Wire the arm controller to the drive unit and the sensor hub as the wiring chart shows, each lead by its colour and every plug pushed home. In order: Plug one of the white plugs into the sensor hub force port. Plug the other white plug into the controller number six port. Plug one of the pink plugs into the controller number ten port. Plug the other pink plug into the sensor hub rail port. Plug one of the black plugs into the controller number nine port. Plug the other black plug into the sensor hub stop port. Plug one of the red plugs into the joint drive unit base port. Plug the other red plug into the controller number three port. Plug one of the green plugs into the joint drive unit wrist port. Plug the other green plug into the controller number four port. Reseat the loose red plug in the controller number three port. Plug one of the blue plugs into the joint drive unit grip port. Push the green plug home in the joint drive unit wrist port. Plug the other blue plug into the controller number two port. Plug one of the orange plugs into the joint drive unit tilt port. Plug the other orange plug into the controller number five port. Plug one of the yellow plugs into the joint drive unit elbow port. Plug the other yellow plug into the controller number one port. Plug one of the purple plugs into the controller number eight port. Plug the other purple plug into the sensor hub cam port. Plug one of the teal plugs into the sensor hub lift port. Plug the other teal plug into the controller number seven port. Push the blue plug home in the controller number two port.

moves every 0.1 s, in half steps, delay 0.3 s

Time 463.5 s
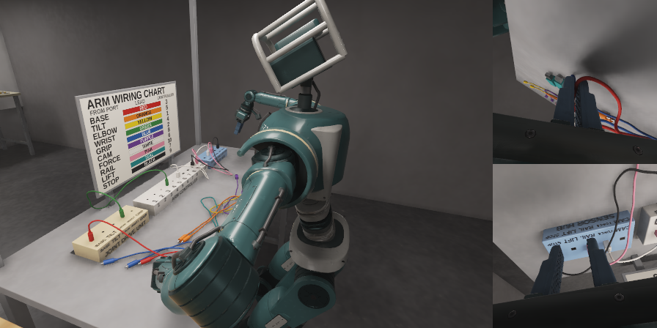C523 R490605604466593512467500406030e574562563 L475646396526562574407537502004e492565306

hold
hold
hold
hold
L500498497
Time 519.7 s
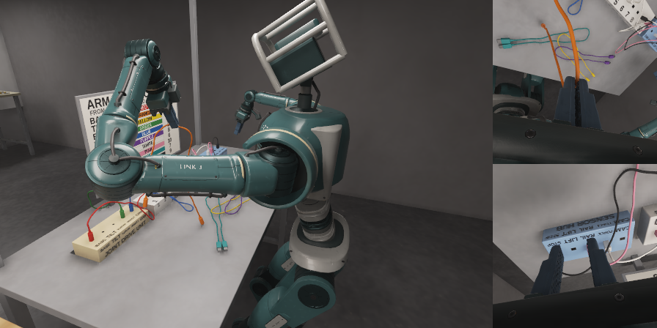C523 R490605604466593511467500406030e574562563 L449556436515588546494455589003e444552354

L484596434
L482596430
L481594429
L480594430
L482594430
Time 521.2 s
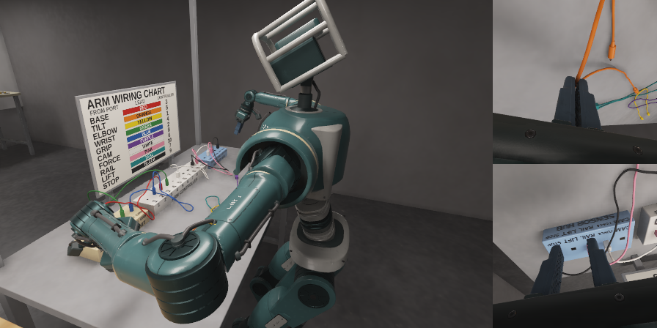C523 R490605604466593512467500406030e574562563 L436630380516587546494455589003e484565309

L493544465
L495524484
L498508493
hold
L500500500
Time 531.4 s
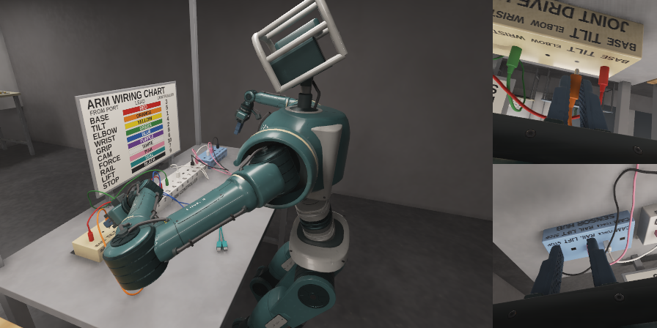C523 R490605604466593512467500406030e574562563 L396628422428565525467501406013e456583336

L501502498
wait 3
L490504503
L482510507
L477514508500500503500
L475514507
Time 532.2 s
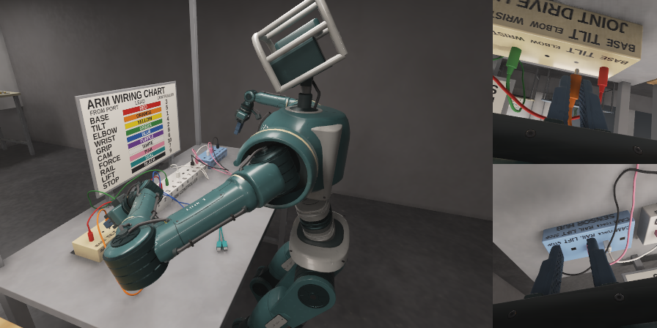C523 R490605604466593512467500406030e574562563 L396629422428565525467501406013e456583336

L477512508
L480510507
L486508505
L493508502
L500508500
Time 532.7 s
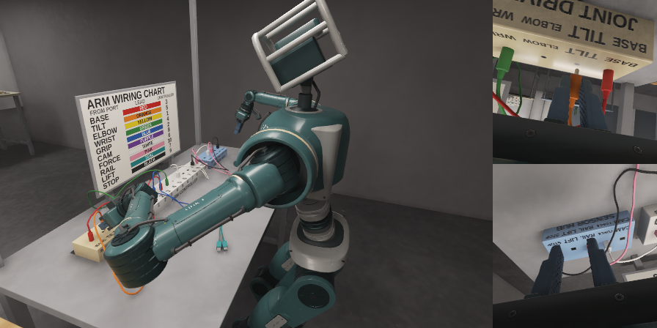C523 R490605604466593512467500406030e574562563 L391632423427564525467500405013e455585339

L501508498
L498508499e497494500
L494508501e495498506
L494508501e498500503
L497512500
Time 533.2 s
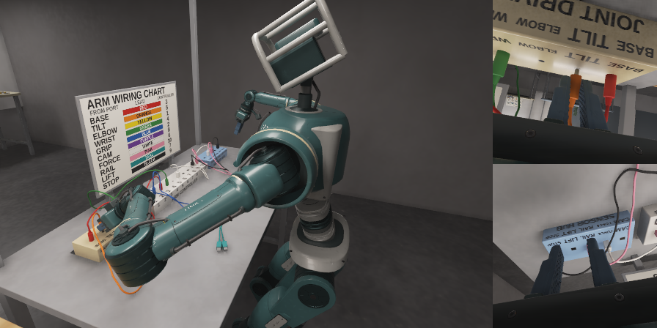C523 R490605604466593512467500406030e574562563 L389634424427564525467500405013e454586341

L498516499
L498520499
L498522499500498497500
L498524499
hold
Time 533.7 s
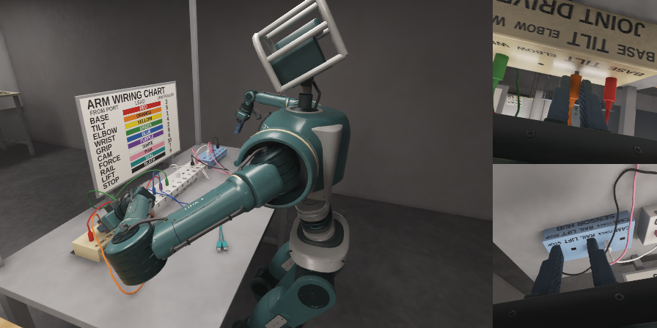C523 R490605604466593512467500406030e574562563 L389635424427563526467500406013e454586341

hold
hold
L498520499
L498522499
L498526499
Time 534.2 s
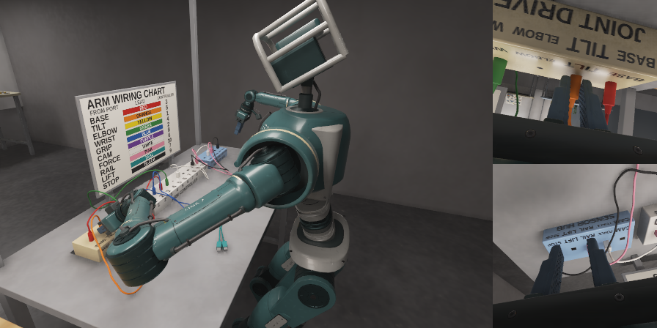C523 R490605604466593512467500406030e574562563 L389636424426563525468501405013e454587341

hold
hold
L500526497
L500522497
L500518497498500493517
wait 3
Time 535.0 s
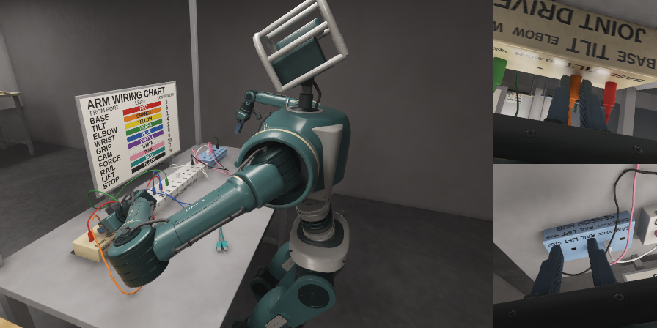C523 R490605604466593512467500406030e574562563 L389636424426562526468501405013e454587341

hold
hold
L502508507
L512500504
L524486501
L539468494504500495500
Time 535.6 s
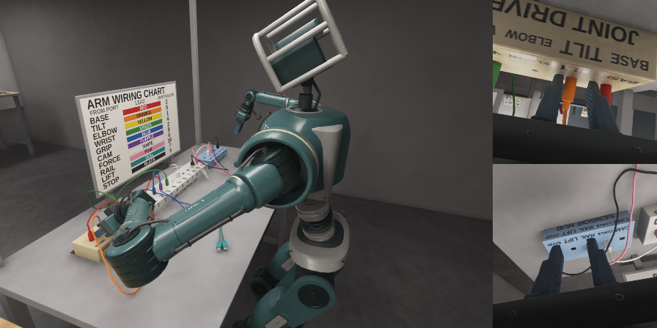C523 R490605604466593512467500406030e574562563 L389637423427564525469500405029e454587341

L548454489508496493500
L564450488515492484500
L577452490522488474500
L586456499529482461500e513470472
L590466507535476453503
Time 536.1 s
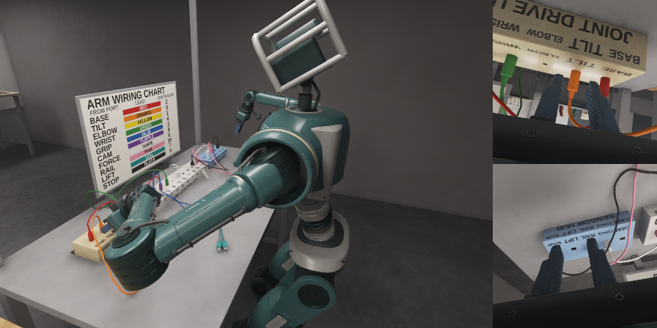C523 R490605604466593512467500406030e574562563 L396631422429565526469504405030e456584337

L590474520537472447500
L590480527536470442495
L586482532532468439500
L587484534531466438500
L587490537528466439500
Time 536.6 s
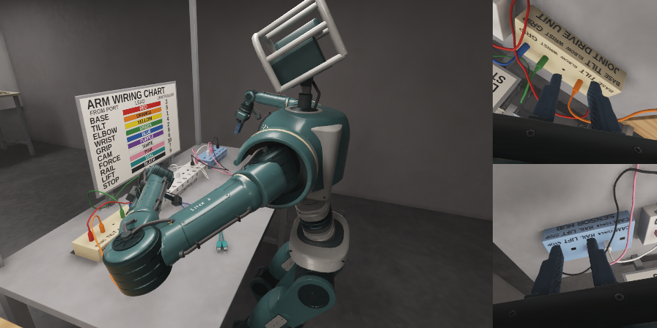C523 R490605604466593511467500406030e574562563 L416622422446577533489532406033e460579330

L585498540524466438500e490510517
L575514546520466435500e488518523
L569526551516466435500e488528526
L567536550513466435500
L563542549509468437500
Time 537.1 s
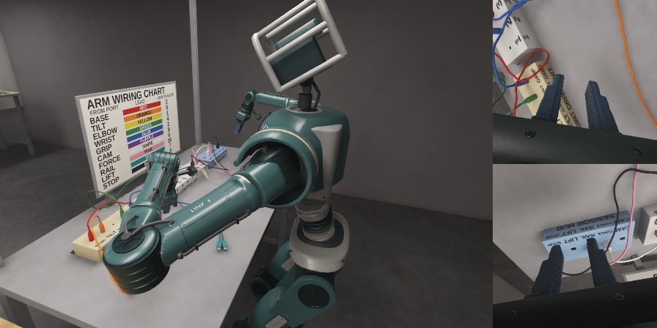C523 R490605604466593512467500406030e574562563 L441618431483587546544548424028e458580332

L552550544507472443500
L541554538503478452500
L529550529502484464500
L517538520501490476500
L507522510501494488500
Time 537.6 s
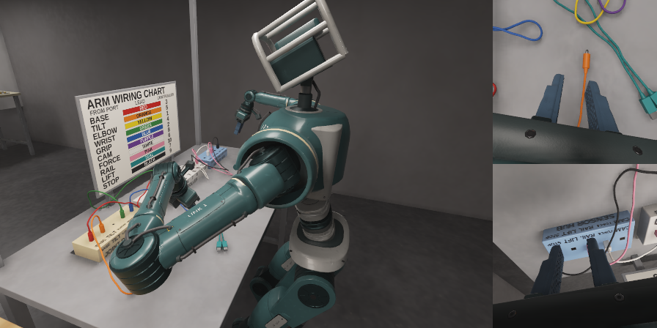C523 R490605604466593512467500406030e574562563 L456626443515583554581521446028e457590340

hold
hold
L500500497500500500500
hold
L502502501
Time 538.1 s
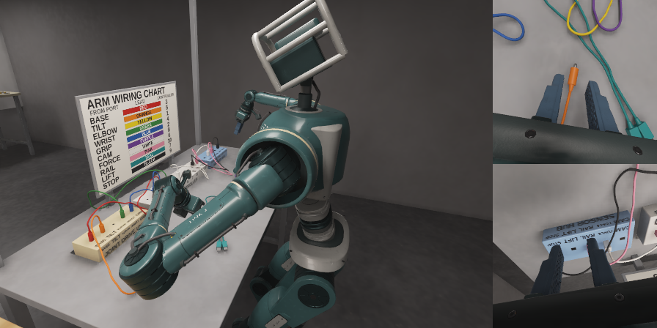C523 R490605604466593512467500406030e574562563 L462636449528577557590500456028e458596343

L504518508
L506538515501500498500
L510554520
L513556522
L511544518
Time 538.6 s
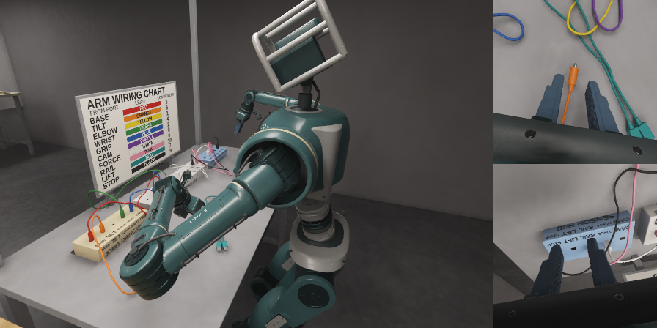C523 R490605604466593512467500406030e574562563 L462636449528577557590500456028e458597343

L506526512
L501512506
hold
hold
L500500500500500500472
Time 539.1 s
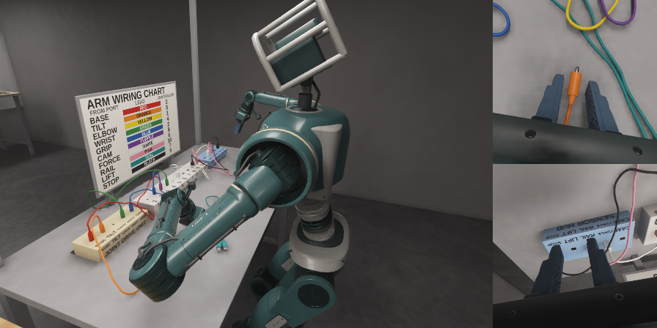C523 R490605604466593512467500406030e574562563 L465648453529576558590499456028e460603348

hold
hold
hold
hold
hold
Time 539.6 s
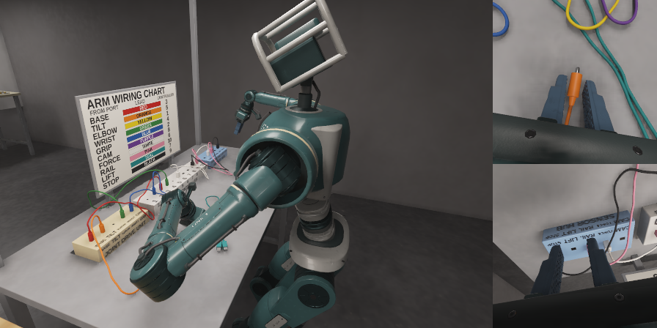C523 R490605604466593512467500406030e574562563 L465649454529576558590500455016e460603348

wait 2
L498486499502502501500
L496470499502502504500
L494452501502504511500
L496442505502508517500e479472502
L500438520504516528500
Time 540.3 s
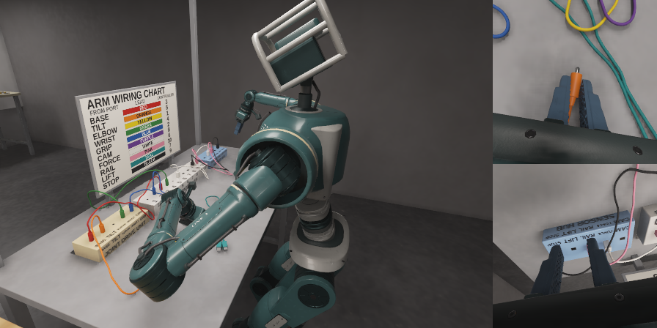C523 R490605604466593512467500406030e574562563 L464647454529576558589501455013e459603348

L500438537506524539500
L501438556505530551500
L500442567504534558500
L501444573502538561500
L499444572499538562500
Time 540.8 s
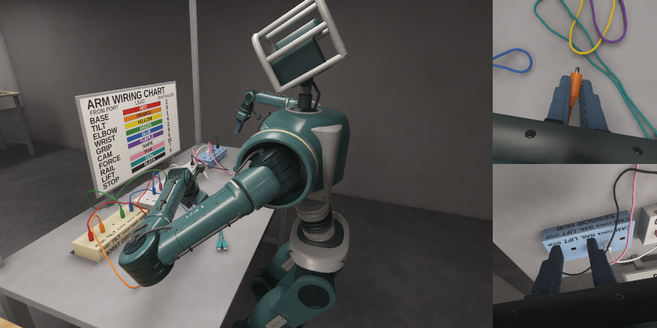C523 R490605604466593512467500406030e574562563 L464632459517580558579524444013e454597351

L495450571495538564500
L488458573492538564500e473444597
L472470574491538563500e484444592
L458484573489538562500e492446581
L446496572485536561500
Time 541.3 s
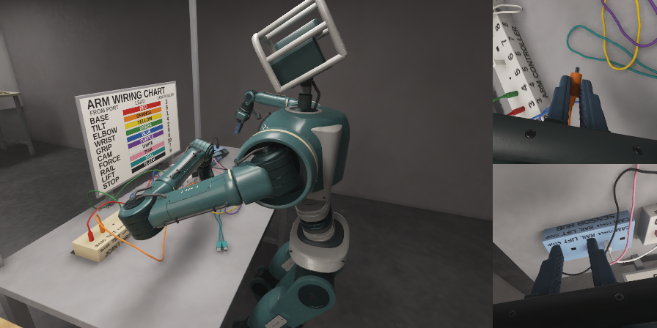C523 R490605604466593512467500406030e574562563 L463618478491582556532556423013e444590375

L442504574482536561500
L441510573478536561500
L440512570476534559500
L437518565477530555500e519468569
L435526561477526548500
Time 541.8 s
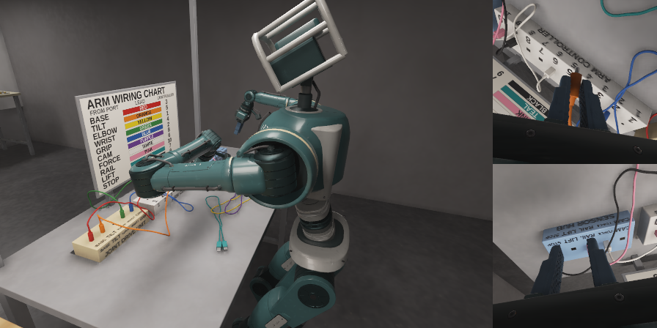C523 R490605604466593512467500406030e574562563 L451616497464577553473546415012e443576397

L431532549480520540500
L437534535486516529500
L449532522490510517500
L465524514493506510500
L482514507496502505500
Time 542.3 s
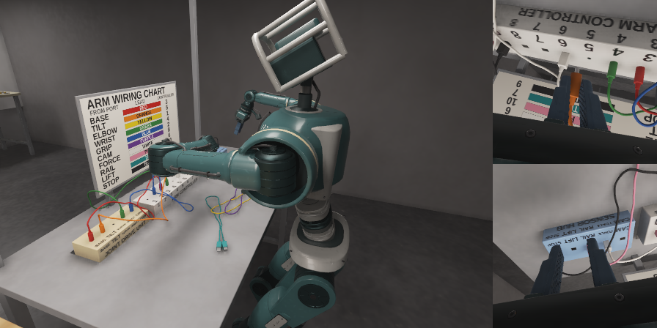C523 R490605604466593512467500406030e574562563 L435622513443566549441509420012e448570414

hold
L500502500
hold
L497504500
L492512501e502502504
L485520504e504504505
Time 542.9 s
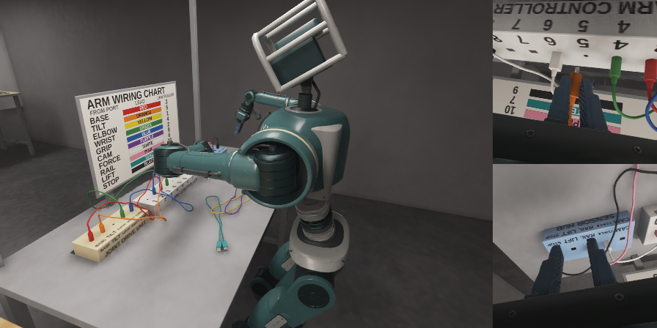C523 R490605604466593512467500406030e574562563 L428626516441564548437501422012e450572417

L479526505
L479526505
L481520506
L482512507
L486508505
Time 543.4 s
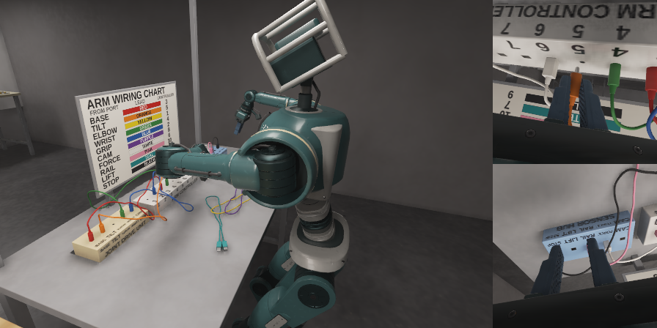C523 R490605604466593512467500406030e574562563 L425630517441564548438501422012e450574418

L490506503
L497508498
L501510498
L499512502
L496510502
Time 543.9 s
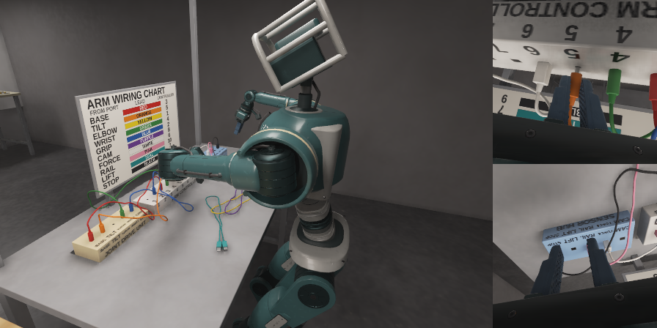C523 R490605604466593512467500406030e574562563 L421633518441564548437501422013e452576420

L496512502
L497516500
L498520499
L498522499
L498524499498500499500
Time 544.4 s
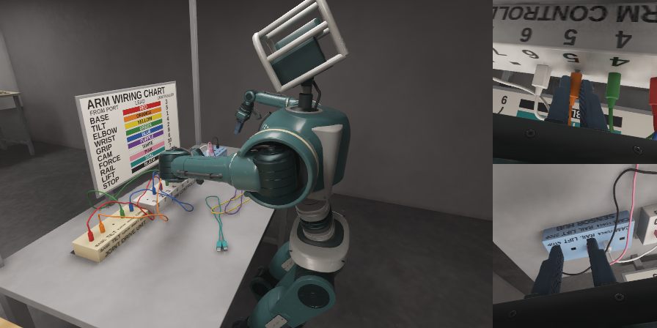C523 R490605604466593512467500406030e574562563 L421634518441564549437501422013e452577420

L498522499
hold
hold
L499504502500500500500
hold
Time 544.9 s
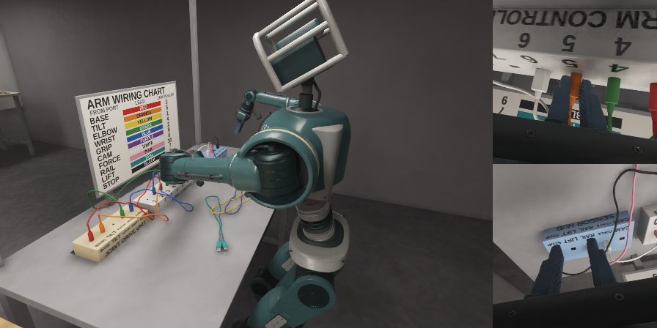C523 R490605604466593512467500406030e574562563 L421636518440562550437501422012e452578420

hold
hold
L500500500
hold
hold
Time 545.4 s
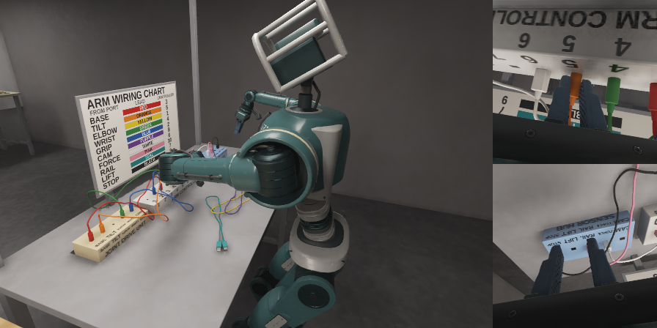C523 R490605604466593512467500406030e574562563 L421636518439562550437501422012e452579419

hold
L500500500500500500518
hold
hold
hold
hold
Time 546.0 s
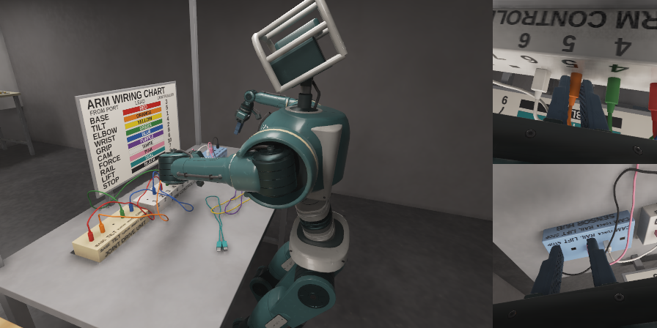C523 R490605604466593512467500406030e574562563 L421636518439562550437501422018e452578419

L505500496497500498500
L513498490496500495500
L523486482495504496500
L536470475494506498500
L554458468490514497500
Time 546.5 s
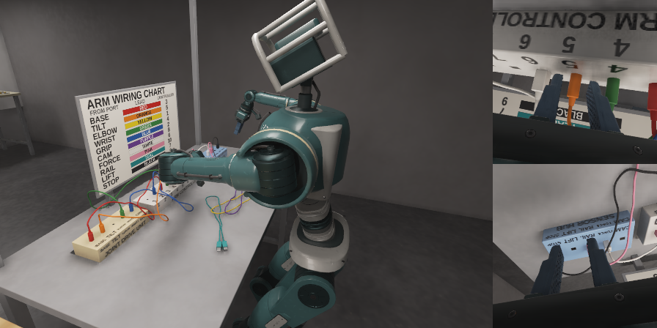C523 R490605604466593512467500406030e574562563 L422636518440563549437501422030e452578419

L570456462481524496500e477446471
L575464456473538493500
L577478450467550491483
L575492446467558491500
Re500502500 L572500444470564490500e483460452
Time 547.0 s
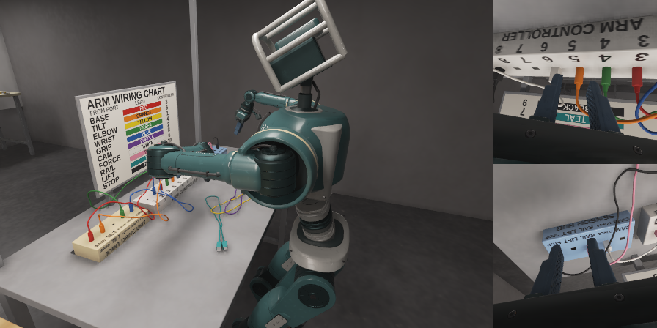C523 R490605604466593511467500406030e574562563 L435627509449570549427495432030e447571412

L570506440476568489500e485466446
L569506437481570489500
L568510438487572488500
L564514443491572488500
L557524453497566488500
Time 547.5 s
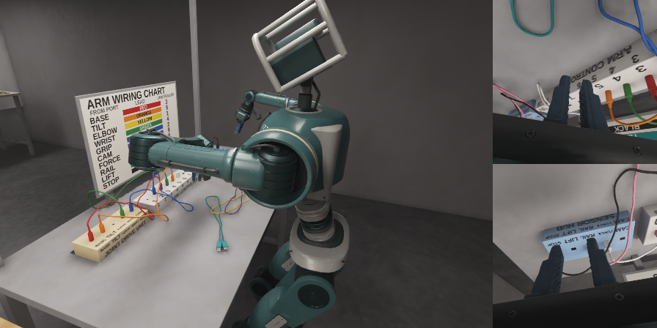C523 R490605604466593511467500406030e574562563 L454625494482586548402490482013e442559400

L548534466501558488500
L534540481502544491500
L522538491502532494500
L512526497502520497500
hold
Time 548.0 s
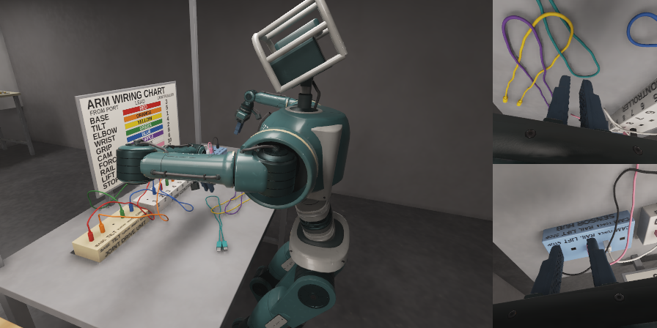C523 R490605604466593512467500406030e574562563 L468631482518588544408499539013e440562388

hold
hold
hold
L502522507500498500500e502506511
L505544514e505520521
L510560517500496500500e507532525
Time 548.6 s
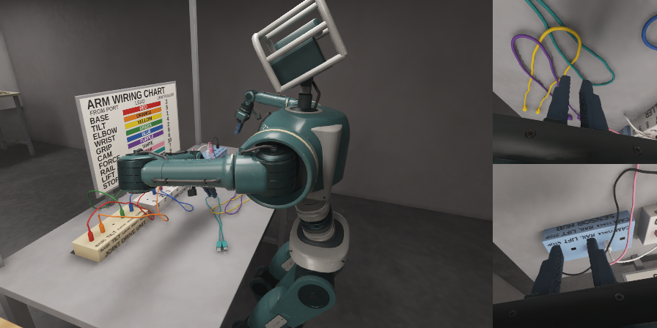C523 R490605604466593512467500406030e574562563 L471635481525587543413500550013e440568387

L511562516e508534526
L509548512
L506530509
L502514504
hold
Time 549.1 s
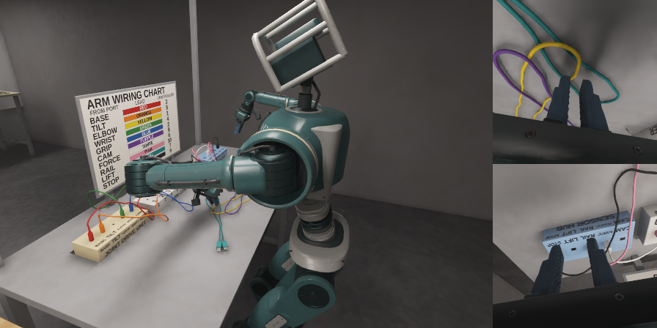C523 R490605604466593512467500406030e574562563 L472648485524587543412500548013e441573392

hold
L500502500498500499487
hold
L500502500500500500500
hold
hold
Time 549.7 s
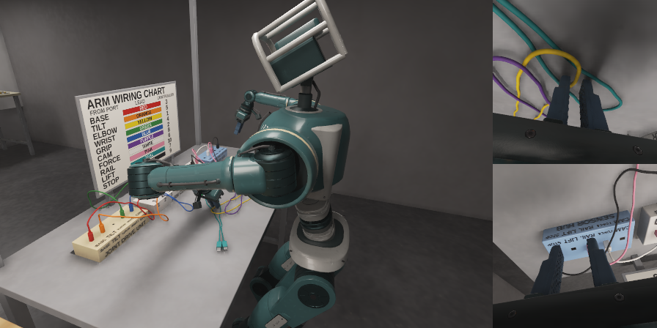C523 R490605604466593512467500406030e574562563 L473650485524587543412501548014e442576394

hold
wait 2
L499488494
L497474488
L489456477
L485446466
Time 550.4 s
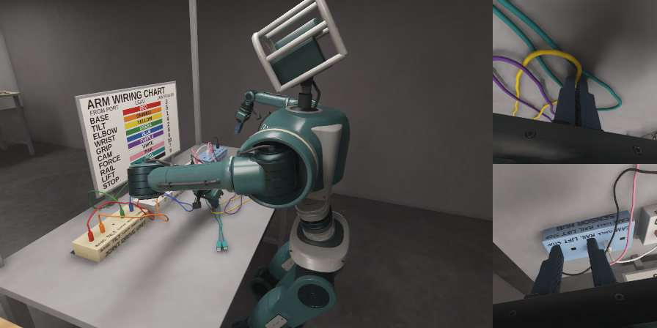C523 R490605604466593512467500406030e574562563 L473650485524587543412500548003e442576394

L478442446
L473446425e494458418
L467452411e501464401
L464454404e510472393
L465452399e519474387
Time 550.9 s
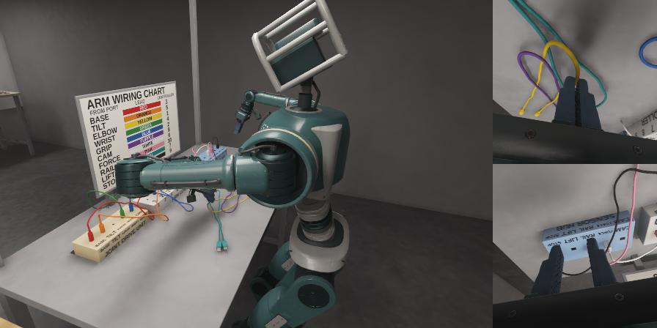C523 R490605604466593511467500406030e574562563 L469638476524587544412500548003e440569384

Re502504501 L466450398e529474387
L470440406e536474397
L475432417500500500500e540472410
L479416437e536468432
L483400455499500502500e530460453
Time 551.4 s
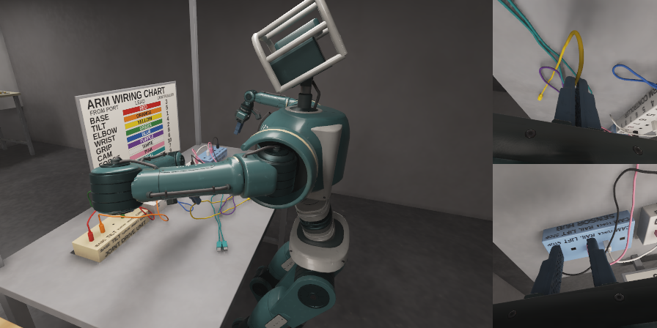C523 R490605604466593511467500406030e574562563 L460626453524587544412500548003e443561356

L490390470498500503500e524460468
L491382478500500503500e521458478
L491378481500500503500
L490378480500500503500
L489380482500500503500
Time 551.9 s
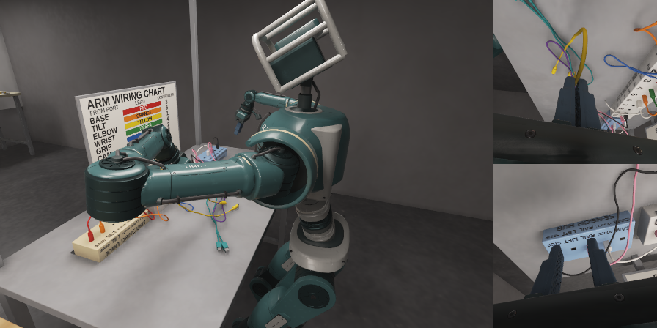C523 R490605604466593511467500406030e574562563 L455600437522587544412498547003e452552339

L489382482500498503500e513458500
L491382481e512456504
L491382481500500503500e511458506
L491384481500500503500e508458513
L491384481500500503500e507456518
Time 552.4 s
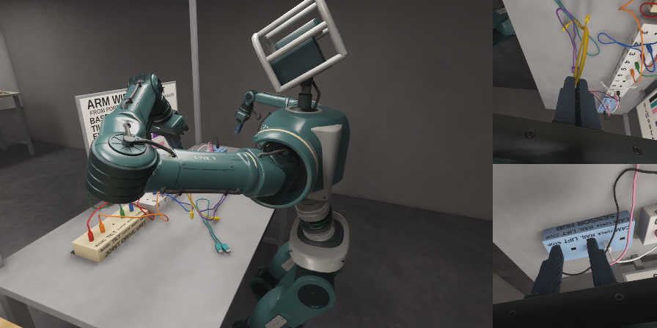C523 R490605604466593512467500406030e574562563 L453571432519587544412496547003e456542336

L493392482500500503500e507458520
L491404486500500503500e506462522
L491424488500498503500
L494444491
L499472494
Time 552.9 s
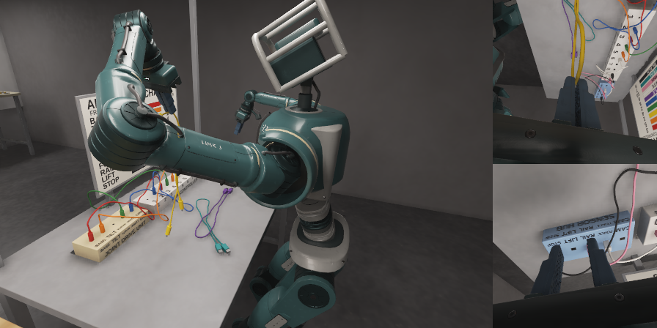C523 R490606604466593512467500406030e574562563 L450538427517588545412493546003e458530339

hold
L500500500
hold
hold
hold
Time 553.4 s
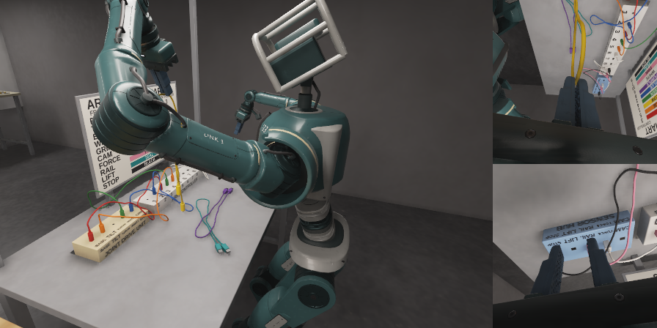C523 R490605604466593512467500406030e574562563 L450528425516588545411492546003e459526343

hold
hold
hold
hold
hold
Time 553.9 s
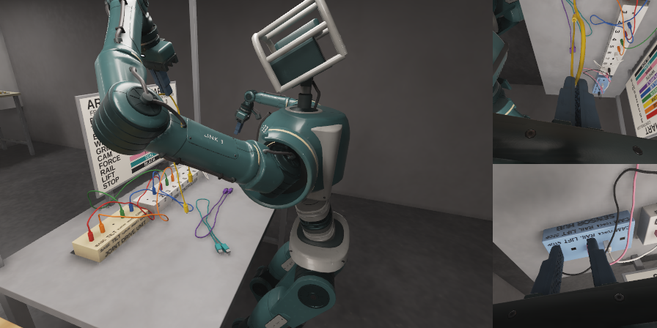C523 R490605604466593512467500406030e574562563 L449528425516588545411492546003e459526343

hold
hold
hold
hold
hold
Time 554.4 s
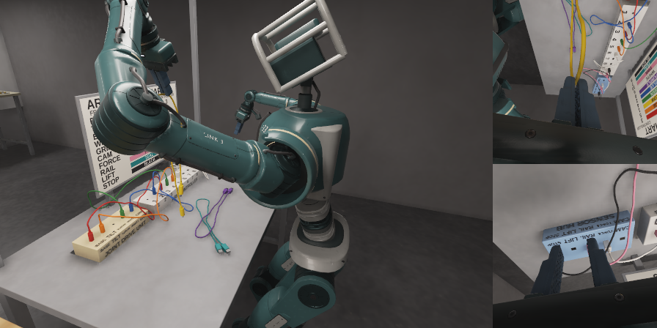C523 R490605604466593512467500406030e574562563 L449528425516588545411492546003e459526343

hold
hold
hold
hold
hold
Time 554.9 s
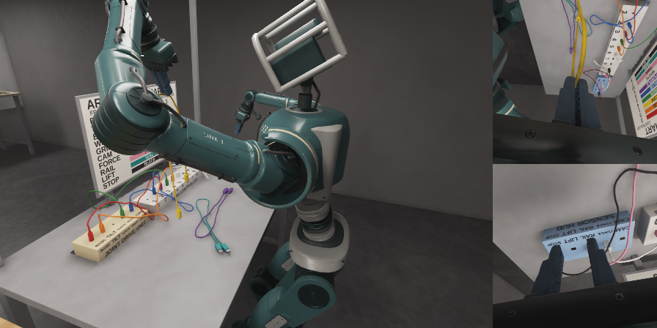C523 R490605604466593512467500406030e574562563 L449528425516588545411492546003e459526343

hold
hold
hold
hold
hold
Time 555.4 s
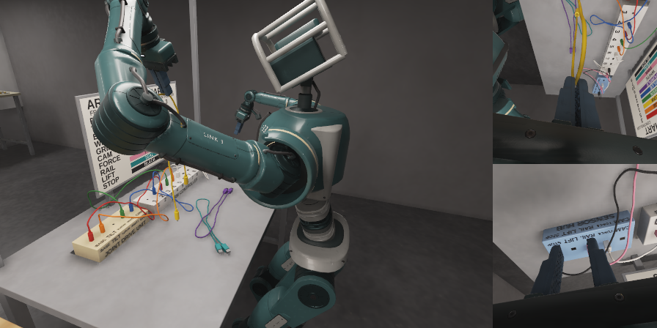C523 R490605604466593512467500406030e574562563 L449528425516588545411492546003e459526343

hold
hold
hold
L493520502502512507500
L488544503503524512500
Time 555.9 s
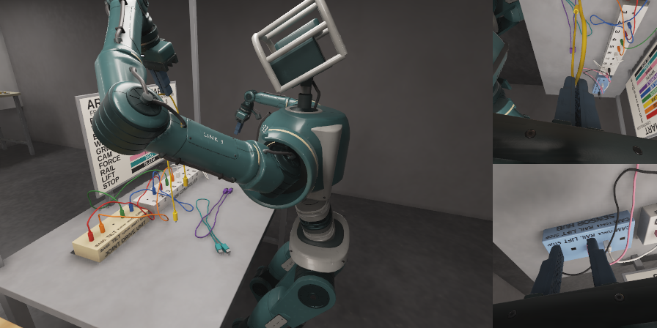C523 R490605604466593512467500406030e574562563 L449528425516588545411492546003e459526343

L480568503506536519500e490534487
L479582502505544524500e490540483
L480596493501548526500e491548478
L483602480498548526500e496548475
L489604464491542523500e504542471
